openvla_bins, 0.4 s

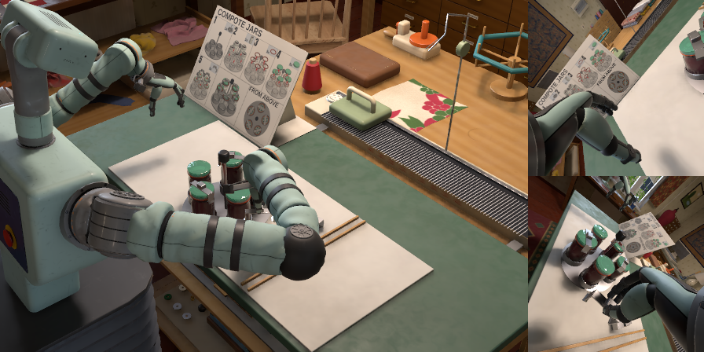R -13 67 1649, 1 80 60, -4 -59 80, 11, tips 12 27 105, 18 51 106, 3 52 105. L -259 -182 1957, 1 80 60, -82 35 -45, 72, tips 13 3 104, 18 -82 105, 4 -81 105. Base. Camera 1195, -1 -80 -60

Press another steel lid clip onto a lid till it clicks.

98 83 164 126 82 94 0 128 128 128 128 128 128 128 128 128 128 128 128 128 128 128 229 128 128 128 128 128 128 128 128 128 128 128 128
